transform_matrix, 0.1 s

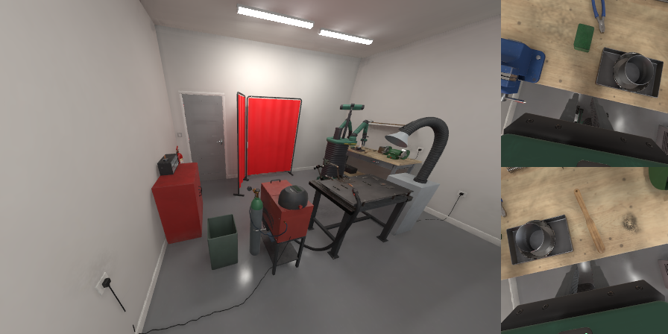R 514 -111 173, 26 1 -97, 3 -100 0, 28. L 504 219 171, 26 2 -97, 3 -100 -1, 28. Base. Camera -2664 -2353 850, 24 89 -39, 97 -26 2
right matrix: 0.966 0.029 0.258 0.514 0.028 -1.000 0.008 -0.111 0.258 -0.001 -0.966 0.173; gripper: 0.028
left matrix: 0.966 0.031 0.258 0.504 0.028 -0.999 0.017 0.219 0.258 -0.010 -0.966 0.171; gripper: 0.028
base: 0.000 0.000 0.000

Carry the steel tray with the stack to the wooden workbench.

done
